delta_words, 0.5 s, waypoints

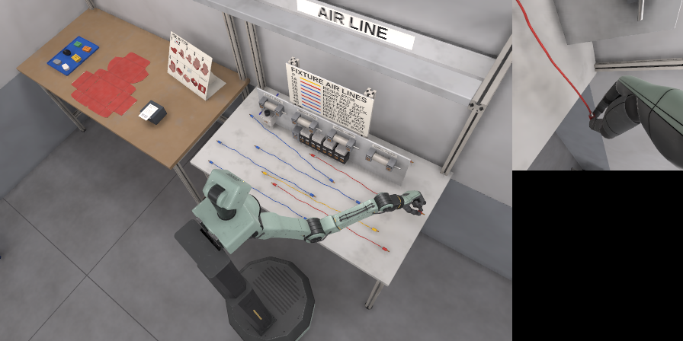R 520 1805 759, 59 70 -39, 55 0 84, 0, tips 20 44 148, 22 68 150, 8 54 76, -14 52 67. Base. Camera 1925, -13 86 50, 99 15 0

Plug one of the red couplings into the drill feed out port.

R left 32 up 51 near 71 ccw 4t506539481i508461479m500500500r500500500 B500500500
